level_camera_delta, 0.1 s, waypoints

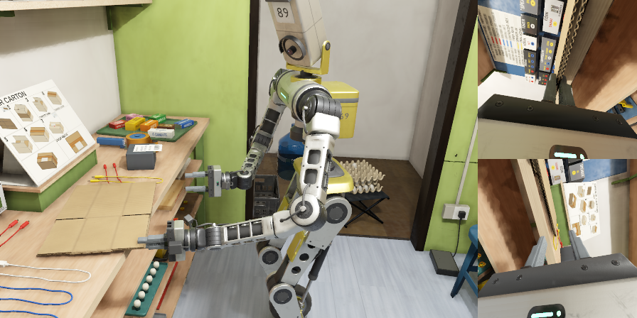R -178 644 1330, -99 0 -13, 0 -100 0, 44. L -268 661 961, -99 1 -12, 1 100 0, 7. Base. Camera 675, 1 38 92, 100 -1 0

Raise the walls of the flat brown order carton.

R492500499500499500500 L514498501500500501494 B500500500
